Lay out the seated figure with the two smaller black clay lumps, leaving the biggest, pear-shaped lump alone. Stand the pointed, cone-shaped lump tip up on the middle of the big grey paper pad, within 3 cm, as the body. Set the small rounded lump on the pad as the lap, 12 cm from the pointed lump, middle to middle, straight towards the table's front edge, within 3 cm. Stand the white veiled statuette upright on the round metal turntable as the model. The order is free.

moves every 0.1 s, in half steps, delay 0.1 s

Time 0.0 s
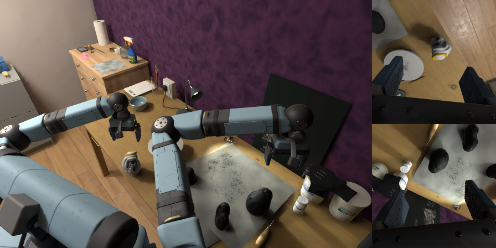C539 R579648377500600500400500508094e483625391 L435667430500600500400500508094e340642404

hold
R506490506499500494500
R512476514495500482500
R512460530490496469500
R507444551485490456500
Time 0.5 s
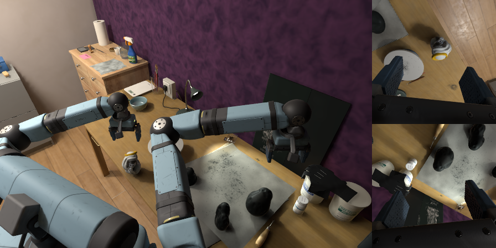C539 R582641382518598495402518505094e480627391 L435667430500600500400500508094e340642404

R496438568481484449500e450556496
R483440580478482448500e463600500
R469446585479478450500e487632501
R460452588479474450500e507642496
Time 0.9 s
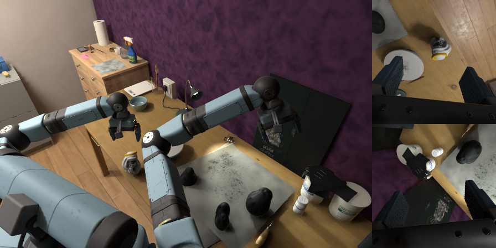C539 R577628399555582486417554485094e473647391 L435667430500600500400500508094e340642404

R457450588481474449500e523632492
R455446584480474447500e535614490
R459442579482474446500e552596490
R465438574484474442500e575584491
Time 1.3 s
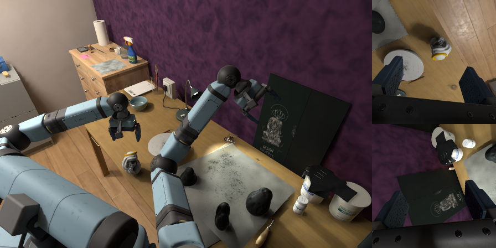C539 R568617416583555489445575464094e481672389 L434667430500600500400500508094e340642404

R474434569486474441500e588572490
R481434565484476442500e570548491
R485432561485478440500e552532492
R489430559488476441500e552528492
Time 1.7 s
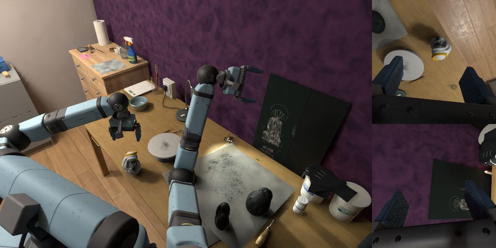C539 R562600432600507504496585447094e496684387 L434667430500600500400500508094e340642404

R493432558486474441500
R495434557486474441500
R492436557487472443500
R491440558487470443500
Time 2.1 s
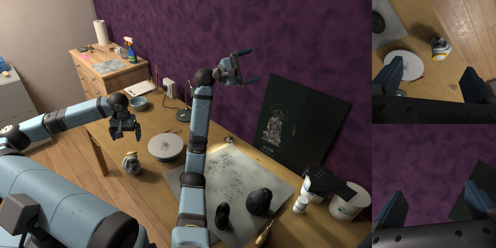C539 R560585446591467525542570443094e508688385 L435667430500600500400500508094e340642404

R487446555487468443500
R483450553485466444500e578508484
R480454547486464446500e588502481
R479460541484464447500e598496475
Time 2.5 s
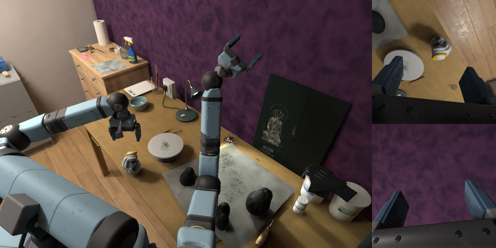C539 R557576456565441547575544451094e524689382 L435667430500600500400500508094e340642404

R478468535484464447500e619488467
R476476527486462446500e645474452
R479486516486462446500
R484494504486464446500
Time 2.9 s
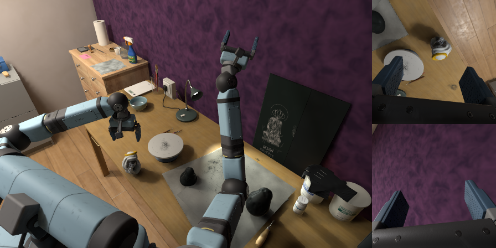C539 R551571463522429567596504472094e553684373 L435667430500600500400500508094e340642404

R489504492486466446500
R495516482485466444500e660398384
R503528469485468444500
R511538457483470443500e604410386
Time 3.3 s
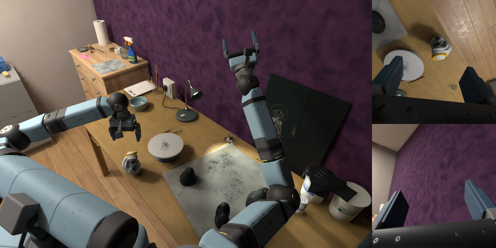C539 R549575460476437574593462498094e585665350 L435667430500600500400500508094e340642404

R511550450483470443500e575436399
R515560444482470442500e548470421
R515568439482472442500e532494437
R515578437480474443500
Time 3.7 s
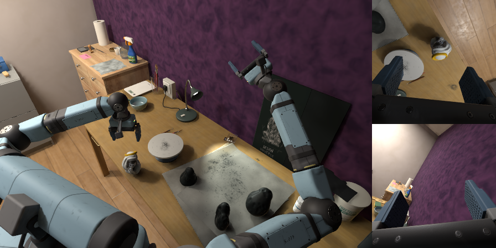C539 R551588448439466571566429523094e597658332 L435667430500600500400500508094e340642404

R513584436478474444500
R511586437476474445500
R505590443472476445500
R497594449470476446500
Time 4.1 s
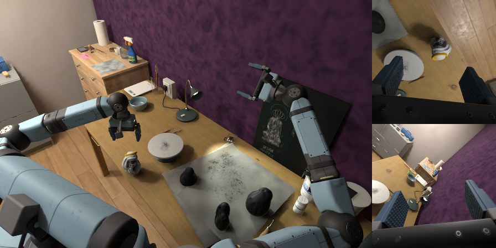C539 R553608435421509560526416547094e601653321 L435667430500600500400500508094e340642404

R484596459468476447500
R468596472465478449500e497480515
R452594488464482451500
R436590501467484457500
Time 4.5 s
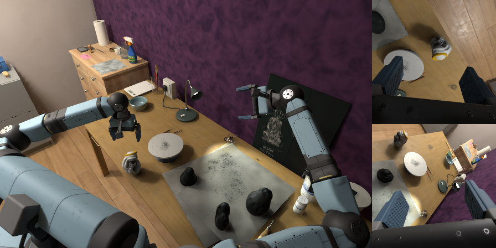C539 R547629428424552539486429569094e601650323 L435667430500600500400500508094e340642404

R426586511470486462500
R424580515474490466500
R421574514480492468500
R420572512484494470500
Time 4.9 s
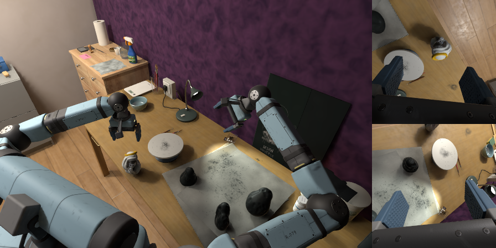C539 R530648431440577520463451579094e595651337 L435667430500600500400500508094e340642404

R420574512485494472500
R422576508487494473500e464500559
R425580505489494472500
R427580499490494474500
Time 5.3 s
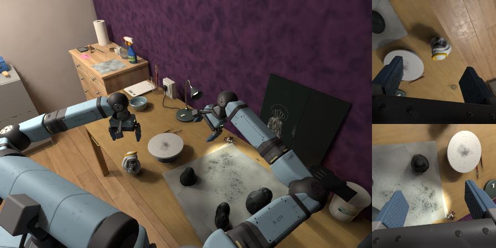C539 R512665433458590509450469581094e587652351 L435667430500600500400500508094e340642404

R431584495493494474500
R438590491494494473500
R444592485496494472500
R450594480496496472500e465512535
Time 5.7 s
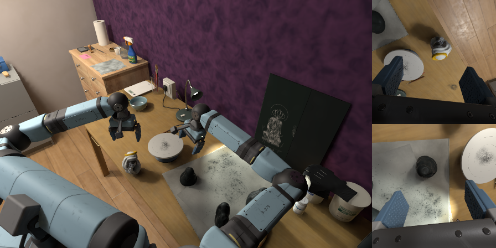C539 R498685431477597503442484580094e578656360 L435667430500600500400500508094e340642404

R460592474496494472500
R473586472497494474500
R484572475500496479500
R492550482501496486500
